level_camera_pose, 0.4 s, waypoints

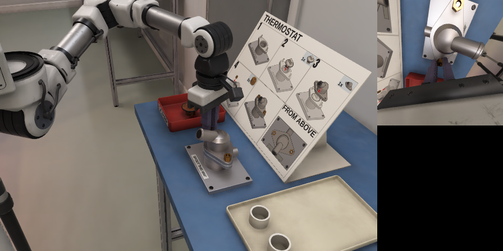R 54 486 669, 1 100 -1, -68 0 -73, 14. Camera 568, 0 58 81, 100 0 0
R513621417501600499432500427014

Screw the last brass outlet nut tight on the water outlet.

R513621417500600499401500483010
